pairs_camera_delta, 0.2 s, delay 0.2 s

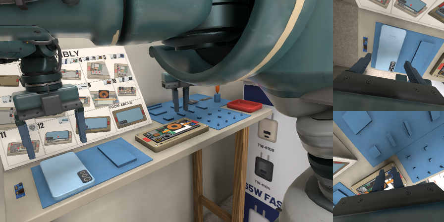R 49 -11 715, 6 95 31, 95 -15 27, 21. L -231 71 460, 6 95 31, 79 -23 56, 92. Base. Camera 271, -6 -95 -31

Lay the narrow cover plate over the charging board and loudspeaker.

R: position x=+15 y=-14 z=+39 rotation rx=+1.0 ry=+14.9 rz=+4.7 | L: position x=+0 y=+0 z=+0
